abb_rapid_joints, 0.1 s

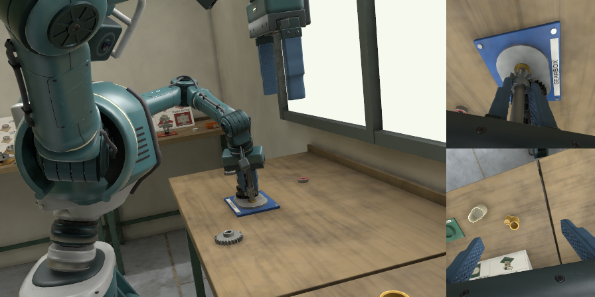R joints -13 125 42 102 -50 104 -146, 354 -325 376, 0 0 -100, 0 100 0, 110. L joints 100 50 -114 123 74 -89 142, 395 255 66, 13 32 -94, -93 37 0, 25. Torso joints 406. Base. Camera 195 -880 420, 12 97 -20, 98 -15 -14
T_ROB_R: MoveAbsJ [-13.1,124.8,41.9,102.4,-50.2,103.7,-145.5], vmax, fine, tool0;
T_ROB_R: g_MoveTo 110.0;
T_ROB_L: MoveAbsJ [100.1,50.3,-113.8,123.3,73.7,-88.8,142.3], vmax, fine, tool0;
T_ROB_L: g_MoveTo 24.9;
Set_torso [405.6];
Set_base [0.0,0.0,0.0];

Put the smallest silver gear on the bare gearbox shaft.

T_ROB_R: MoveAbsJ [-13.1,124.8,41.9,102.5,-50.2,103.7,-145.5], vmax, fine, tool0;
T_ROB_L: MoveAbsJ [99.6,50.0,-113.9,123.1,73.5,-88.5,142.6], vmax, fine, tool0;
T_ROB_L: g_MoveTo 0.0;
Set_base [-0.1,-0.1,0.0];
